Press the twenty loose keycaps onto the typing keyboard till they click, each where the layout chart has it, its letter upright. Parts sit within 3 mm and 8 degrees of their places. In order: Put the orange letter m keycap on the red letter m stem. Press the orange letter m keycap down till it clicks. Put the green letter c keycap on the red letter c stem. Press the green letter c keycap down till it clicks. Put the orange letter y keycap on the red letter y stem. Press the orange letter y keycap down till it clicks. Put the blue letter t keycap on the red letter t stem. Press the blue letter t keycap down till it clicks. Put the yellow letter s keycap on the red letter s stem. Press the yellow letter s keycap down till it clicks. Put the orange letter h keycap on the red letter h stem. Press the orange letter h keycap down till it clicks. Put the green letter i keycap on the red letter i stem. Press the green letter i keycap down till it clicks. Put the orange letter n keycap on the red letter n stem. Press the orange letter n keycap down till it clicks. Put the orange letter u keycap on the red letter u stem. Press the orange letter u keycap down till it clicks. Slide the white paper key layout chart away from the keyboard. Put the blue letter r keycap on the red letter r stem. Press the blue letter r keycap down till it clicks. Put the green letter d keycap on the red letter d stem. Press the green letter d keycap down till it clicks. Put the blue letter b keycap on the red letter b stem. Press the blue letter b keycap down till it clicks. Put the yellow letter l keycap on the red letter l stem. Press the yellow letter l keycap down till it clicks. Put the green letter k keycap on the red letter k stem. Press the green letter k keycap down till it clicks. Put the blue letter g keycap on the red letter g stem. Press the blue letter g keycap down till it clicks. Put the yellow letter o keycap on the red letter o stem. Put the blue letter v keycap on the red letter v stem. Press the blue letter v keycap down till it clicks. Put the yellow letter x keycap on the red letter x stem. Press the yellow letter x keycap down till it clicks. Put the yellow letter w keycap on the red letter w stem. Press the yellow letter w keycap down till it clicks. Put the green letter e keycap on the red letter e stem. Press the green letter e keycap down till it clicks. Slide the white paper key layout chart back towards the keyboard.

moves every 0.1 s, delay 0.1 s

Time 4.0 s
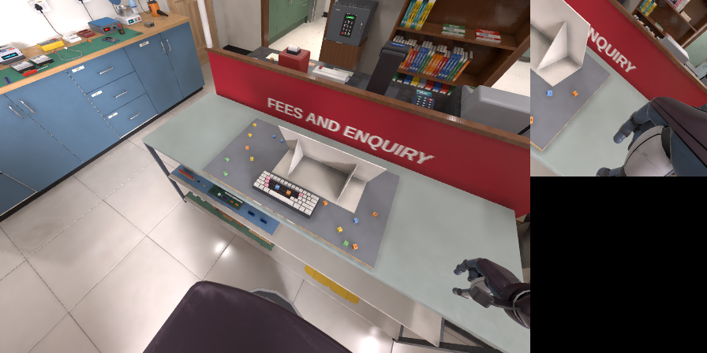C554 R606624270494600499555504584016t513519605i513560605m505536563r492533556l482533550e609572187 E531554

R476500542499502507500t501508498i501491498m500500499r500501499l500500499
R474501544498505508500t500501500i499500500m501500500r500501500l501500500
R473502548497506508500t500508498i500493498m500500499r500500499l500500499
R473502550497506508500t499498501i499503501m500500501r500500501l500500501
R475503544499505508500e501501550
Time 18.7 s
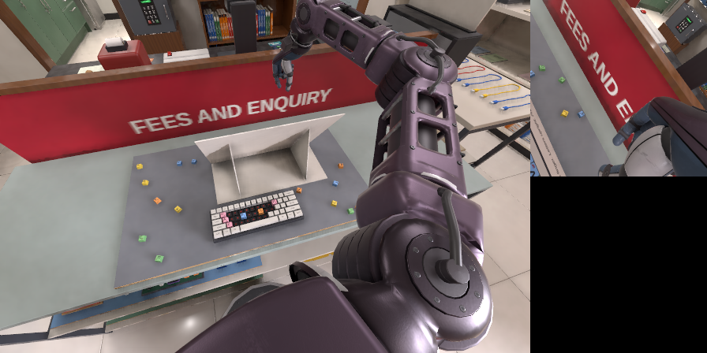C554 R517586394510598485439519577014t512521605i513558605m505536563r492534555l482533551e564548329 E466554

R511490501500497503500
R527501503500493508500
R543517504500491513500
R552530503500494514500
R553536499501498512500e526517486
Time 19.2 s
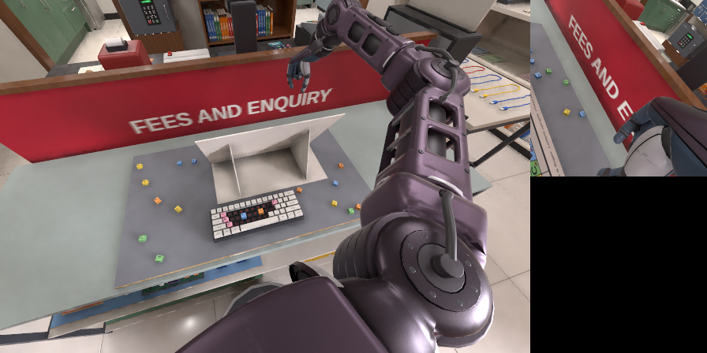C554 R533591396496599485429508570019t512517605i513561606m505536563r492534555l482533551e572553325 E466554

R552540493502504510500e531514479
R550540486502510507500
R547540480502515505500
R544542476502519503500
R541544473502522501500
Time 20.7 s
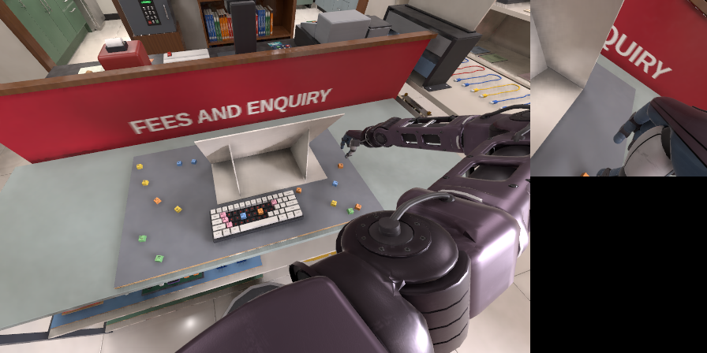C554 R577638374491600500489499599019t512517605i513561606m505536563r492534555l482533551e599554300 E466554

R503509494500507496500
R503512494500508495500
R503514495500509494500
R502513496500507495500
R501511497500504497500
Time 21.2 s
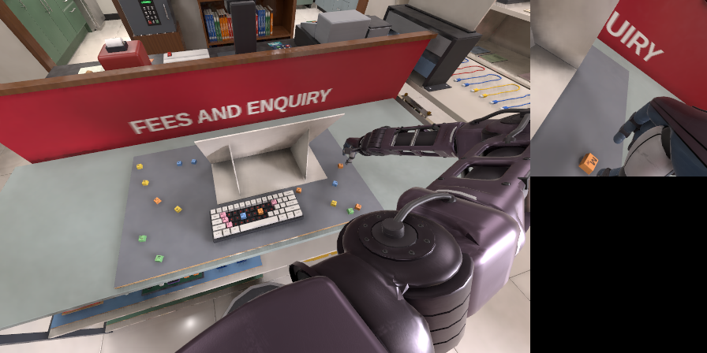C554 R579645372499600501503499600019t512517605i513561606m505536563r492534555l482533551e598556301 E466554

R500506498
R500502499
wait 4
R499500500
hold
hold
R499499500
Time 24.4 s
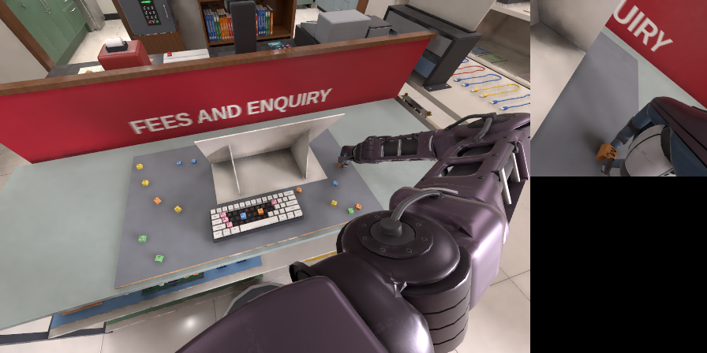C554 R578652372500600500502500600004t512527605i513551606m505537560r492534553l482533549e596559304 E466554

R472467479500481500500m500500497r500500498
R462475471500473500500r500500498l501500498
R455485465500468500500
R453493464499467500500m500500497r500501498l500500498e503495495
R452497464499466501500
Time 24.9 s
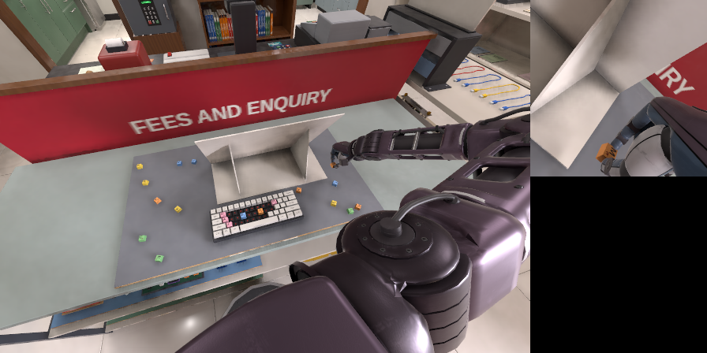C554 R561639359501600500460500591004t513527605i513551606m505537557r492534550l483533546e601552296 E466554

R454499465499468501500
R457500466499470501500
R460500469500472501500m500501499r500501499l500501499
R461501470500473500500
R459501469499472500500
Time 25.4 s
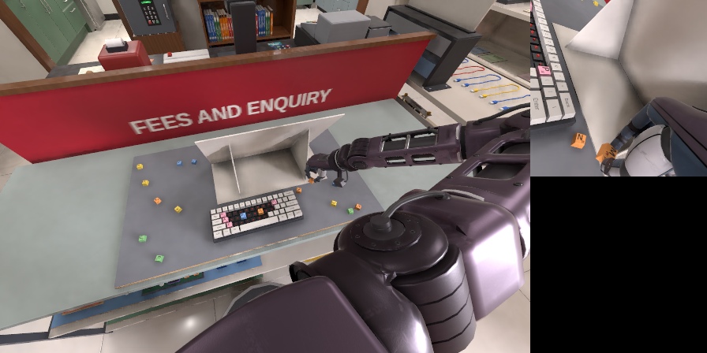C554 R539638342500600501417500556004t513527605i513551606m505537554r492535549l482534544e599552300 E466554

R456501467499470500500
R454501465500469500500
R453501464500467501500
R454502465499467501500
R457503467499470500500
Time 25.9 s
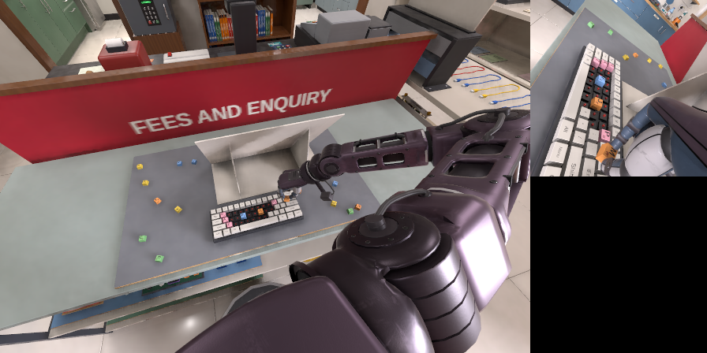C554 R515639324500600500400500502004t513527605i513551606m505538554r492535548l482534544e592564309 E466554

R468507476500478500500
R481510486500487500500
R492507493500494500500
R498502498
hold
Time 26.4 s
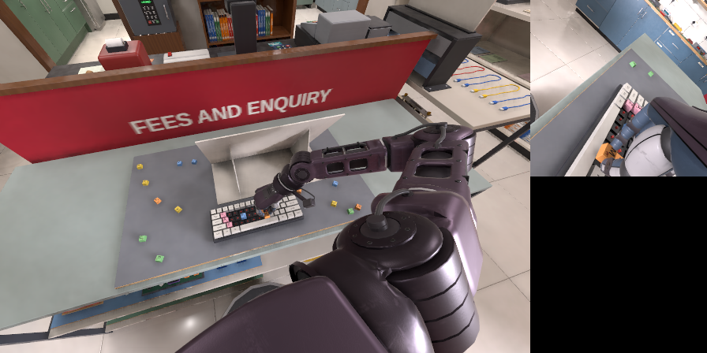C554 R504643315500600500404500473004t513527605i513551606m505538554r492535548l482534544e585573313 E466554

R499500500
hold
R496501503500502500500
R494503505500503500500
R496507504
R498509501
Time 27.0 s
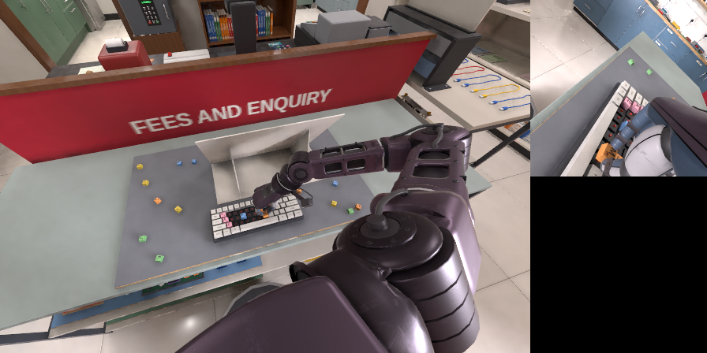C554 R502644317500600500403500475004t513527605i513551606m505538554r492535548l482534544e584574314 E466554

R499506499
hold
R500501499
hold
Rt501506498i501493498
Rt500502500i500498500
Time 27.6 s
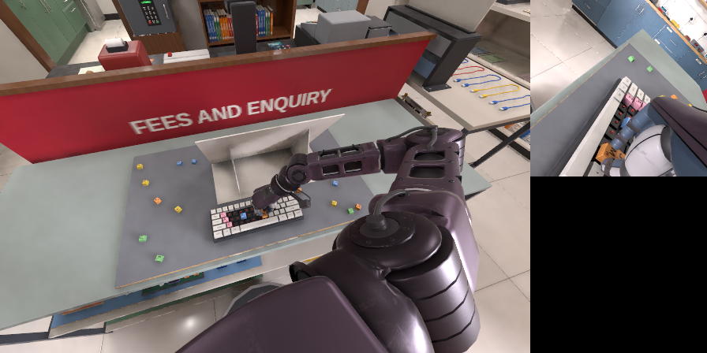C554 R502646317500600500403500475004t512528605i513551606m505538554r492535548l482534544e583575314 E466554

R499500499t500499500i500501500
R500499499t500496500i500503500
R500498500t500494500i500504499
R502496499501500497500t500493500i499506499m500500502r500499502l500500502
R505494499502500494500t500496500m500498504r500498503l500500503
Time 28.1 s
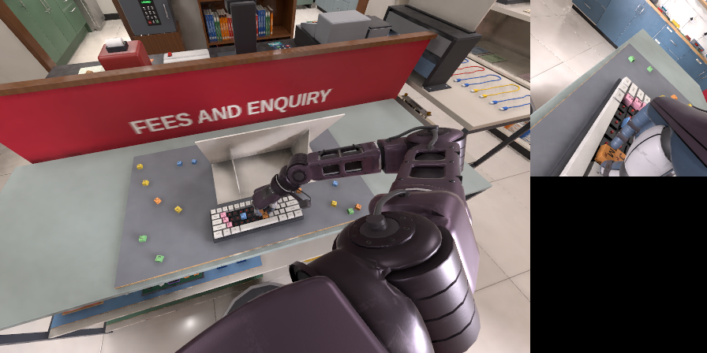C554 R502645317501600500403501475011t512523605i513555605m505538554r492535548l482534544e584575314 E466554

R508493499502500492500i500502500m500499504r500499505l500499502
R509494500502500490500m500500502l501498503
R506496500502500493500m500499503r500500503
Rm500499503
Rm500499503r500500502l500500501
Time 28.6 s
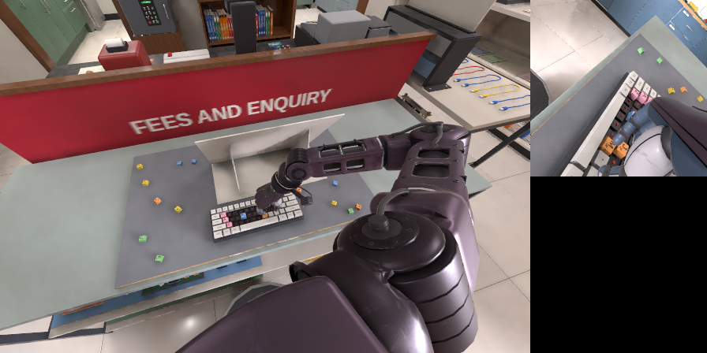C554 R507642317513599504404514476014t512520605i513558605m505536559r492534554l482532548e584573314 E466554

hold
Rm500501501
Rm500501501l500501501
R499500498
Rm500501501
hold
R500500499
hold
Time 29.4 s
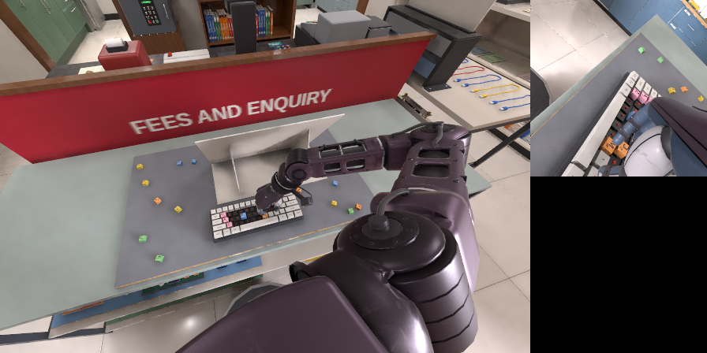C554 R507643317513599503404514476015t512520605i513558605m505537562r492534556l482533550e584573314 E466554

hold
R499507500
R500513500
R500510500
hold
hold
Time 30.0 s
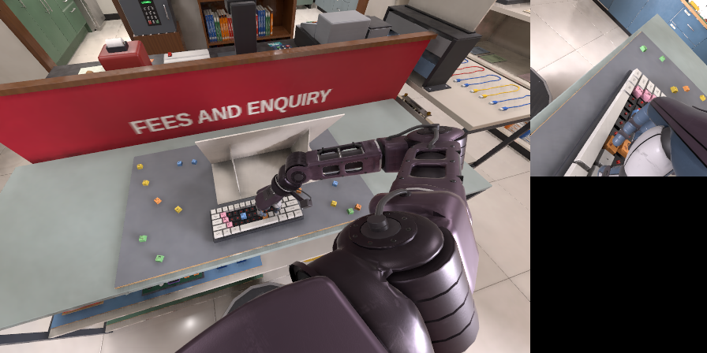C554 R506645317513599504404513476014t512520605i513557605m505537562r492534556l482533550e583574315 E466554

R497494499
R488485498
R466483494500500501500e479509514
R445487490499501502500e461521521
R435493489499501502500e449528522
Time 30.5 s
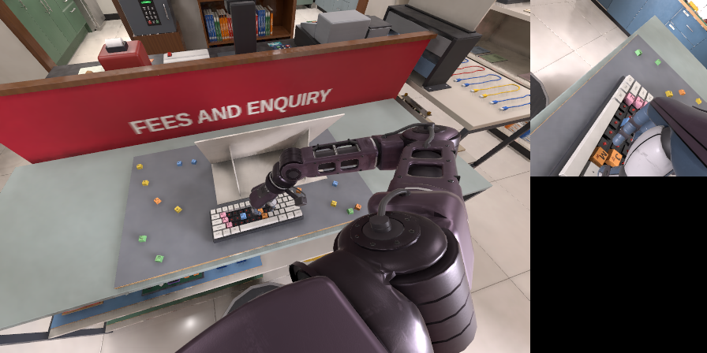C554 R496640315512599503404512476015t512520605i513558605m505537562r492534556l482533550e574579320 E466554

R434498489500501502500
R434500488500502503500
R434500487500502503500
R434500488500502503500
R434500488500503503500
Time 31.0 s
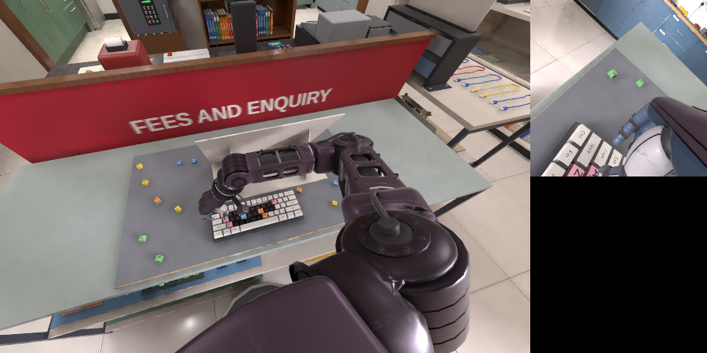C554 R461639309508600501403508478015t512520605i513558605m505537562r492534556l482533550e541592326 E466554

R434501488500503503500
R435503488500503503500
R435506488500503504500
R439508489500503504500e447503481
R447511491500503503500e454501480
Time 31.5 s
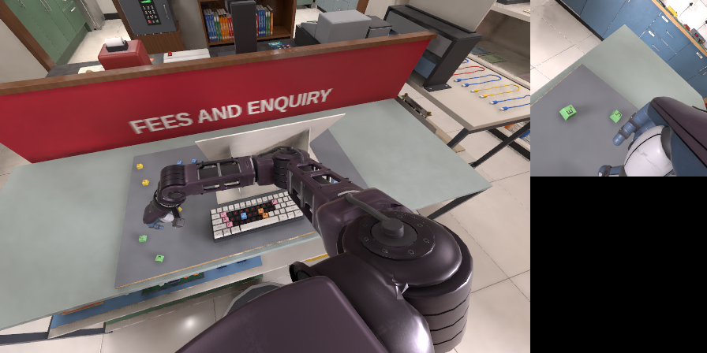C554 R426641303504600500401504483015t512520605i513558605m505537562r492534556l482533550e509597319 E466554

R457514492501503503500e462502480
R471515494e475504483
R485513497
R495509500500501501500
hold
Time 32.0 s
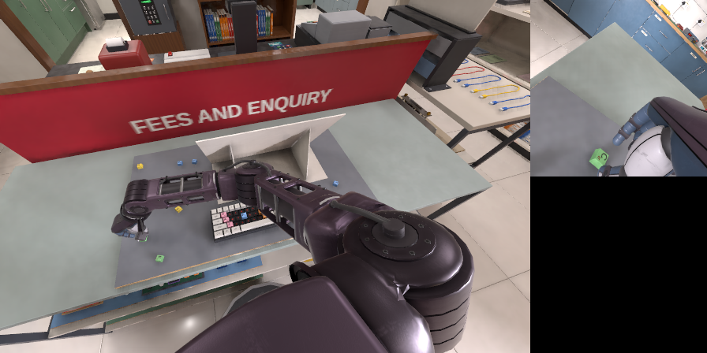C554 R409647300501600500401501487015t512520605i513558605m505537562r492534556l482533550e497598312 E466554

R500500500
hold
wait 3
R501500500
hold
hold
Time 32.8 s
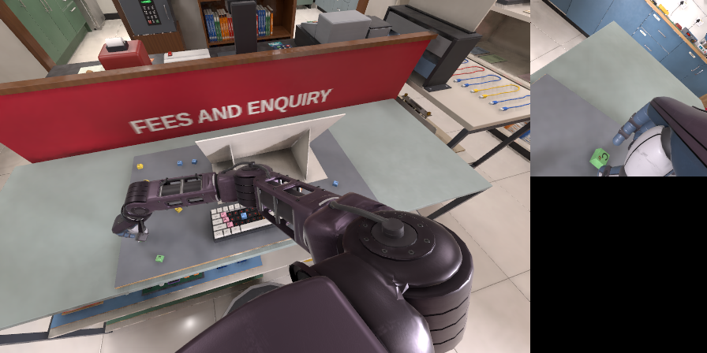C554 R409648301501600500401500487015t512520605i513558605m505537562r492534556l482533550e497598312 E466554

hold
R498506499
R496513498
R496515498501501500500
R497512498501501501500
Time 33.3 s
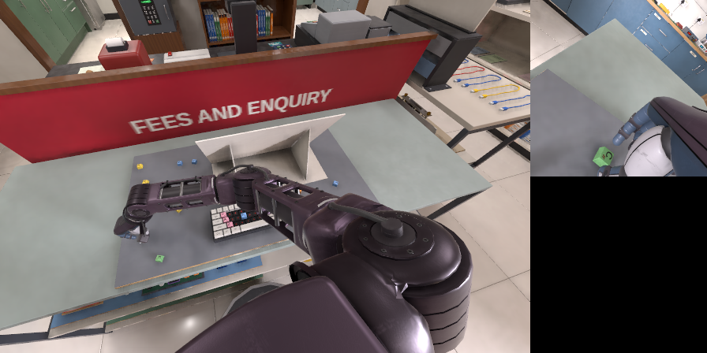C554 R407652301501600500401501488015t512520605i513558605m505537562r492534556l482533550e496600310 E466554

R499507499
hold
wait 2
Rt500505500i500495500
hold
Rt500505500i500495500
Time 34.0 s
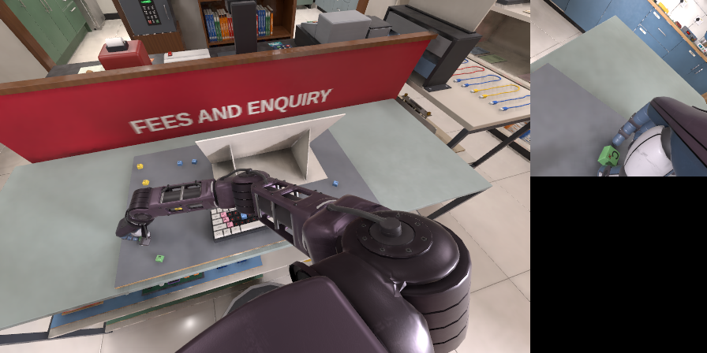C554 R407654301500600500401500488011t512522605i513556605m505537562r492534556l482533550e496601309 E466554

Rt500505500i500495500
Rt500505500i500495500
Rt500501500i500498500
Rt501505498i501495498r500500499
Rt501508497i501492497m500500497r500500497l500500498
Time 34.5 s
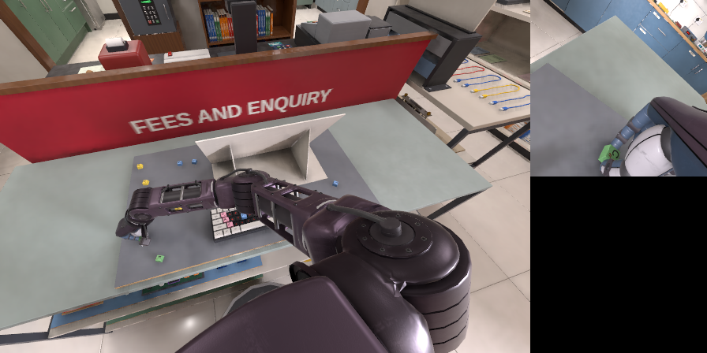C554 R407654301500600500401500488006t512526605i513552606m505537562r492534556l482533550e496601309 E466554

R501494499l501500498
R502484499t501508498i501492498l501500498
R509475501500499500500m500500497r500500498l501500498
R520470503500498500500r500500498l500500498
R533473504500497500500m500500497r500500498l500500498
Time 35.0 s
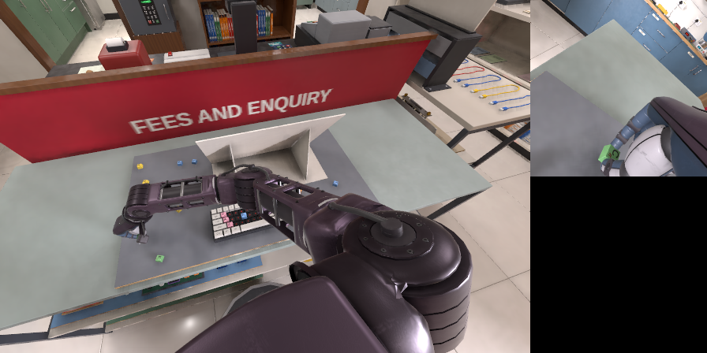C554 R410646301500600500401500487004t513527604i513551605m506537558r492534552l483533547e501598314 E466554

R544481505500496499500
R553489506499495499500m500500498r500501498l500501498
R560494507499495499500e557495520
R564497508500496500500
R566499508500496499500
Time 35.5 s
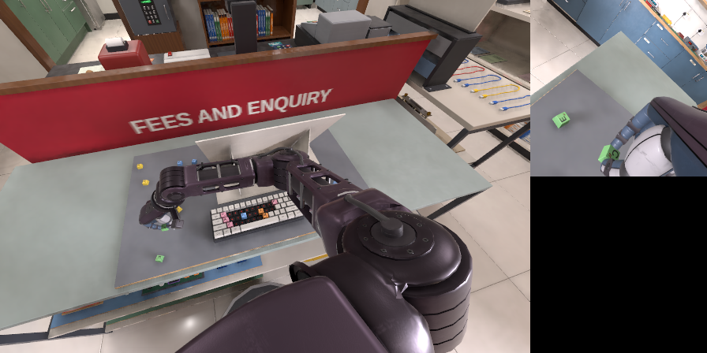C554 R437638305499600501402500480004t513527604i513551605m506537555r492535549l482534544e528596324 E466554

R566500508499496499500m500500499r499501499l500501499
R565501508499497499500
R564501508499498499500
R562503507499498499500
R550506505
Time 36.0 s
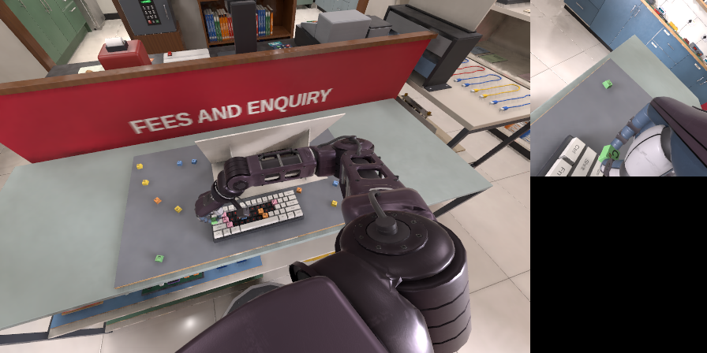C554 R472638309500600500403500475004t513527604i513551605m506537554r491536548l482535543e562587323 E466554

R533510503500499499500
R516510502
R505506501
hold
hold
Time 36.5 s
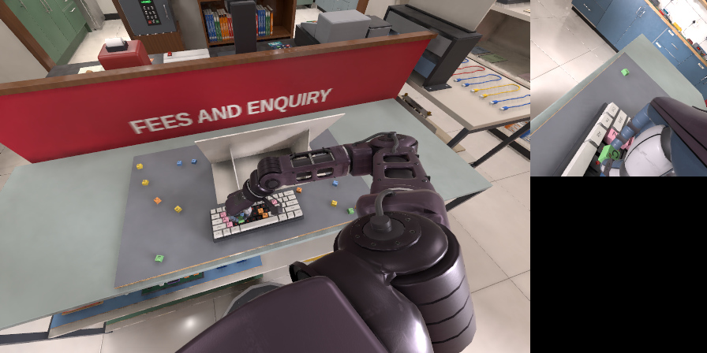C554 R484642311500600500404500474004t513527604i513551605m506537554r491536548l482535543e570584320 E466554

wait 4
R498500499
hold
hold
hold
R500505500
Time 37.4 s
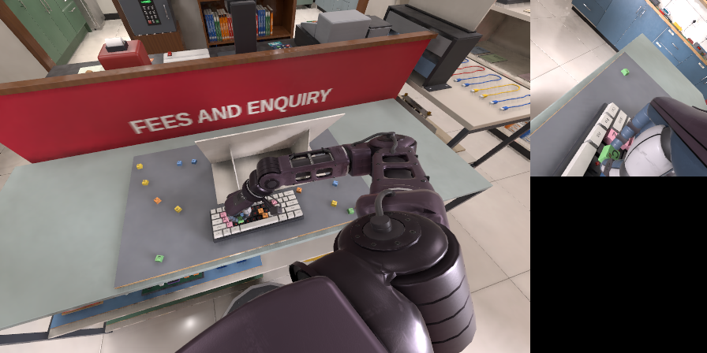C554 R484642311500600500404500474004t513527604i513551605m506537554r491536548l482535543e570584320 E466554

R501510500500501500500
R501511500
R500509500500501500500
R499505499
hold
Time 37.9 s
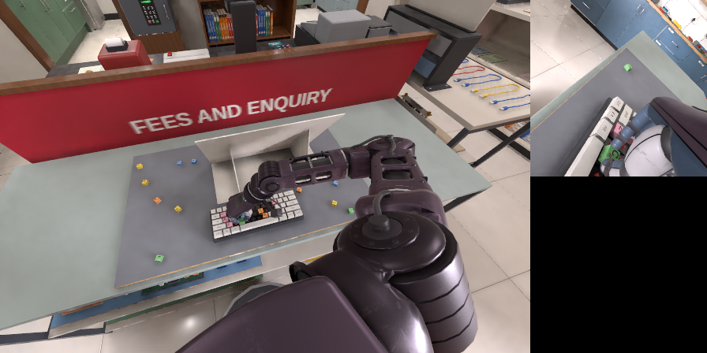C554 R484647311500600500403500475004t513527604i513551605m506537554r491536548l482535543e570586319 E466554

hold
Rt500506498i501494498
R500499500t500502500i500498500
R500498500t500499500i500501500
R500497499t500497500i500503500
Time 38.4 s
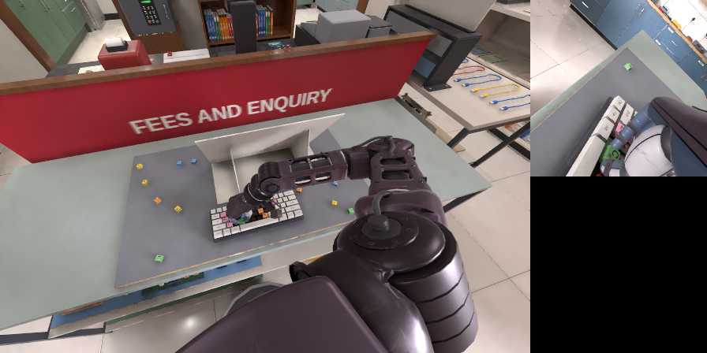C554 R484647311500600500403500475006t512526605i513551606m506537554r491536548l482535543e570586319 E466554

R502494500501500498500t500495500i500505500
R505490501502500495500t500494500i499507500m500499503r500499502l500500502
R507490501502500491500t500497500i499504500m500498504r500498503l500500503
R509492501502500490500i500502500m500500506r501498503l500499503
R506495501502500493500r500499504l501498504
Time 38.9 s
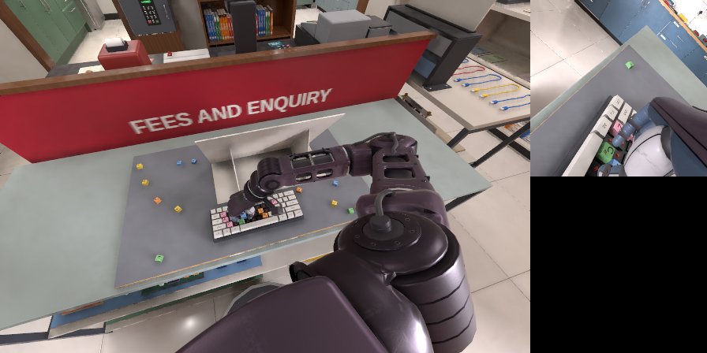C554 R487643312509600503404510475014t512520605i512558606m506536558r491534551l482535546e570584321 E466554

R502498500
Rm499500502r500501503
Rr500500501l500500501
R499501499r500500501l500500501
R499506499r500500501
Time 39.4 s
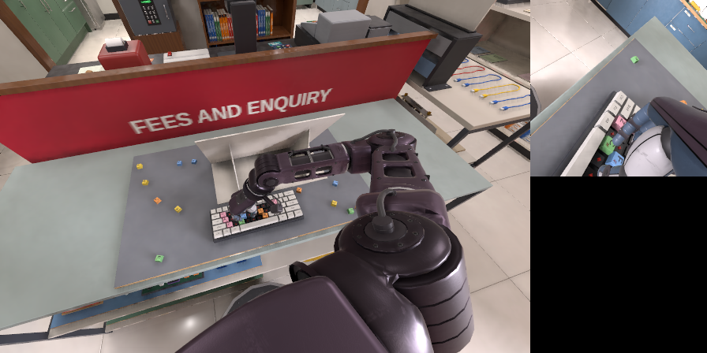C554 R488642312513599504404514475014t512520605i513558606m505536562r492533555l482533549e569583321 E466554

R499511499
R500509499
hold
hold
hold
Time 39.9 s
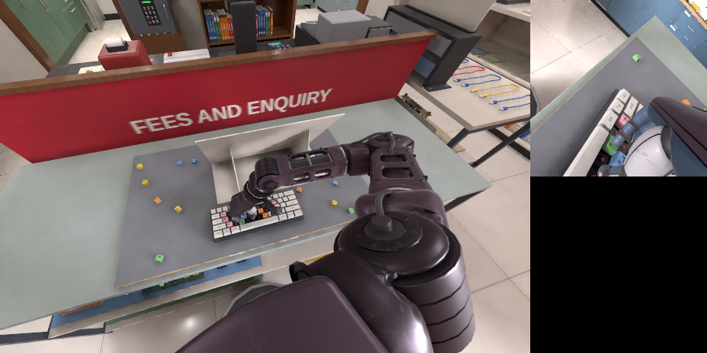C554 R488645312513599504404513475014t512520605i513557605m505536562r492534555l482533550e569585321 E466554

R496493500499501499500
R488485500499503499500
R469483502498508499500e474503511
R451487504497513499500
R440492506496516500500
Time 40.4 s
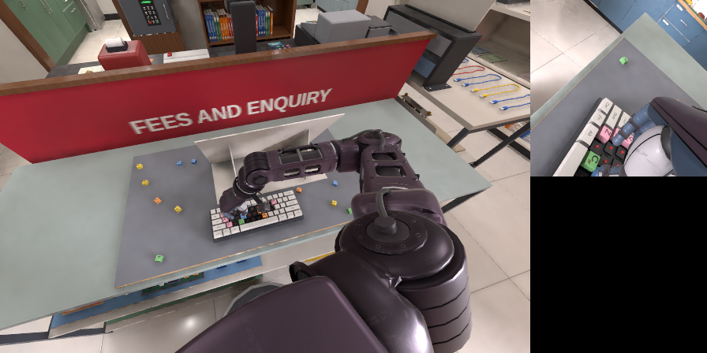C554 R476639313514599499402514486014t512520605i513558606m505536562r492534555l482533550e558587325 E466554

R439497507495516501500
R440499508495517502500
R440500508495518503500
R439500507495520503500
R440500507496522503500
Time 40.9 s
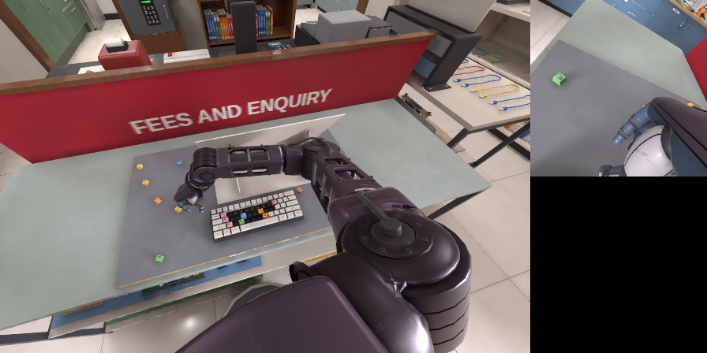C554 R443638317509598484402511518014t512520605i513558606m505536562r492534555l482533550e529595325 E466554

R443503511497523503500
R448506516497523504500
R458508522498521506500e467502488
R467510528500517507500
R475513528501513507500
